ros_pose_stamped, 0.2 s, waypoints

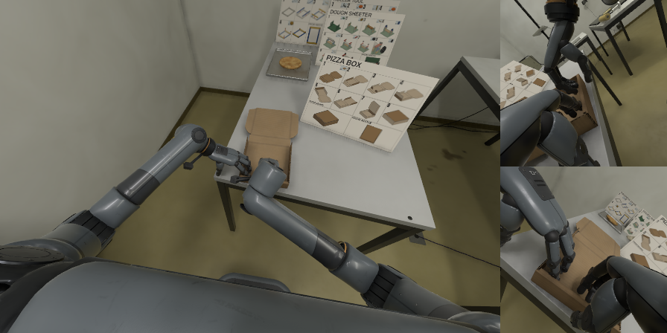R 480 17 777, 3 0 -100, 100 -2 3, 24, tips 17 25 123, 25 69 125, 6 63 121, -15 69 121. L 508 135 752, 2 -14 -99, -9 99 -14, 96, tips 17 13 122, 29 -107 123, 6 -107 125, -18 -107 121. Base. Camera 119 11 1363, 57 9 -82, 15 -99 0
right_pose: {position: {x: 0.4804, y: 0.0171, z: 0.7766}, orientation: {x: 0.715, y: 0.699, z: 0.008, w: 0.011}}
right_gripper: {position: 0.0239}
right_thumb: {thumb_x: 0.0169, thumb_y: 0.0253, thumb_z: 0.1234}
right_index: {index_x: 0.0255, index_y: 0.0686, index_z: 0.1247}
right_middle: {middle_x: 0.0056, middle_y: 0.0630, middle_z: 0.1214}
right_ring: {ring_x: -0.0145, ring_y: 0.0689, ring_z: 0.1206}
left_pose: {position: {x: 0.5077, y: 0.1354, z: 0.7525}, orientation: {x: -0.046, y: 0.997, z: -0.069, w: 0.006}}
left_gripper: {position: 0.0960}
left_thumb: {thumb_x: 0.0170, thumb_y: 0.0127, thumb_z: 0.1217}
left_index: {index_x: 0.0292, index_y: -0.1073, index_z: 0.1230}
left_middle: {middle_x: 0.0056, middle_y: -0.1070, middle_z: 0.1245}
left_ring: {ring_x: -0.0180, ring_y: -0.1068, ring_z: 0.1207}
base: {forward: 0.0000, left: 0.0000, turn_left: 0.000}

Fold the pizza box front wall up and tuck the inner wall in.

right_pose: {position: {x: 0.4793, y: 0.0161, z: 0.7623}, orientation: {x: 0.715, y: 0.699, z: 0.000, w: 0.002}}
right_gripper: {position: 0.0356}
right_thumb: {thumb_x: 0.0170, thumb_y: 0.0247, thumb_z: 0.1234}
right_index: {index_x: 0.0257, index_y: 0.0687, index_z: 0.1246}
right_middle: {middle_x: 0.0056, middle_y: 0.0872, middle_z: 0.1301}
right_ring: {ring_x: -0.0142, ring_y: 0.0691, ring_z: 0.1205}
left_pose: {position: {x: 0.5071, y: 0.1353, z: 0.7514}, orientation: {x: -0.041, y: 0.997, z: -0.070, w: 0.004}}
left_index: {index_x: 0.0292, index_y: -0.1063, index_z: 0.1230}
left_ring: {ring_x: -0.0180, ring_y: -0.1067, ring_z: 0.1207}
